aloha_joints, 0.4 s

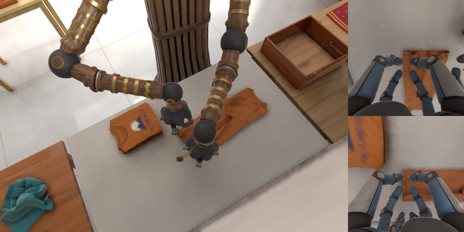R joints 66 66 -113 119 57 -81 2, 528 -259 854, 3 1 -100, 53 85 2, 35, tips 0 -27 179, 27 0 179, 0 27 179, -27 0 179. L joints -28 48 -18 50 15 -97 101, 698 -215 856, -3 0 -100, -53 -85 2, 34, tips 0 27 179, 27 0 179, 0 -27 179, -27 0 179. Torso joints 429. Base. Camera 944 -361 1855, -42 9 -90, 35 93 -7
[-0.494, 0.833, -0.313, 0.879, 0.256, -1.701, 1.754, 0.18, 0.000, 0.027, 0.179, 0.027, 0.000, 0.179, 0.000, -0.027, 0.179, -0.027, 0.000, 0.179, 1.148, 1.160, -1.977, 2.071, 0.988, -1.421, 0.034, 0.18, 0.000, -0.027, 0.179, 0.027, 0.000, 0.179, 0.000, 0.027, 0.179, -0.027, 0.000, 0.179, 0.429, 0.000, 0.000, 0.000]

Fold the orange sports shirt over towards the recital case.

[-0.507, 0.811, -0.318, 0.865, 0.243, -1.654, 1.766, 0.18, 0.000, 0.027, 0.179, 0.027, 0.000, 0.179, 0.000, -0.027, 0.179, -0.027, 0.000, 0.179, 1.119, 1.135, -1.983, 2.004, 0.983, -1.401, 0.011, 0.18, 0.000, -0.027, 0.179, 0.028, 0.000, 0.179, 0.000, 0.028, 0.179, -0.027, 0.000, 0.179, 0.429, 0.000, 0.000, 0.000]
